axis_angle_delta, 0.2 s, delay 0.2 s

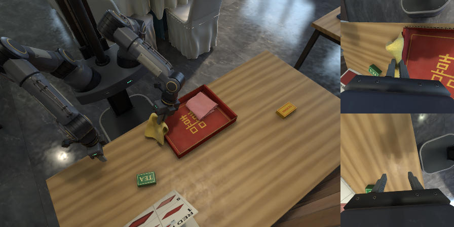R 514 -239 896, 0 1 -100, -97 25 0, 60. L 533 49 894, -1 -42 -91, 2 91 -42, 11. Base. Camera 1005 -140 1706, -49 25 -83, 56 82 -8

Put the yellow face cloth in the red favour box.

right position: 0.0 0.0 0.0
left position: 0.2 3.1 -1.5; rotation: -1.00 0.03 0.02 2.6; gripper: 0.9
base: 0.0 0.0 0.0
